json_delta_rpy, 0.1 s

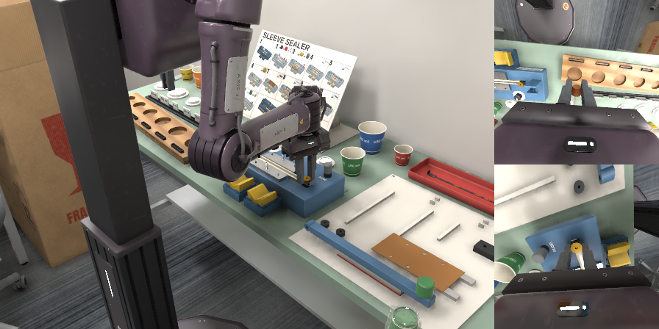R 327 -157 81, 0 -1 -100, -96 27 0, 21. L 248 295 233, 0 0 -100, 5 100 0, 17. Base. Camera -479 -870 779, 56 65 -52, 73 -68 -6

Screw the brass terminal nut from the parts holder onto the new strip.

{"right": {"position": {"x": 0.5, "y": -0.1, "z": 0.0}, "rotation": {"roll": 0.0, "pitch": 0.0, "yaw": -2.9}, "grip": 0.00}, "left": {"grip": 0.00}}
